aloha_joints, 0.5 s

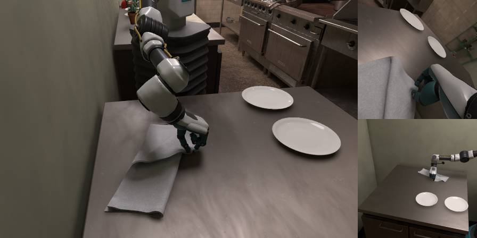R joints 47 44 33 66 -87 -92, 466 -558 16, 4 -2 -100, 59 81 0, 4, tips 15 33 123, 16 61 124, 7 44 69, -9 40 61, -20 39 55. Torso joints 431. Camera 766 -1051 487, -48 69 -54, 82 58 0
[0.813, 0.776, 0.578, 1.151, -1.522, -1.611, 0.04, 0.015, 0.033, 0.123, 0.016, 0.061, 0.124, 0.007, 0.044, 0.069, -0.009, 0.040, 0.061, -0.020, 0.039, 0.055, 0.431]

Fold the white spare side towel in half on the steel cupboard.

[0.846, 0.769, 0.523, 1.130, -1.514, -1.641, 0.09, 0.015, 0.030, 0.124, 0.016, 0.063, 0.125, 0.007, 0.043, 0.071, -0.010, 0.041, 0.064, -0.021, 0.039, 0.058, 0.431]
